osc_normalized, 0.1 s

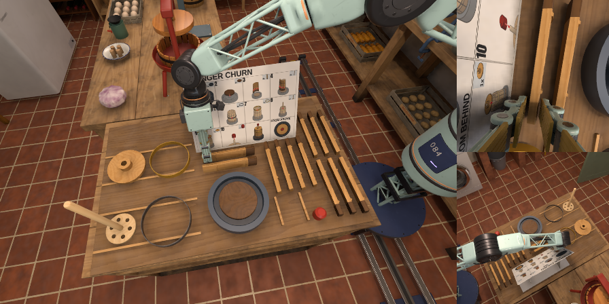R 1040 -135 869, 0 26 -97, 0 97 26, 24. Camera 1009 292 1593, -6 -50 -86, -99 16 -2

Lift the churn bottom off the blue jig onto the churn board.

[0.005, -0.015, 0.043, 0.000, 0.000, 0.000, 0.73]
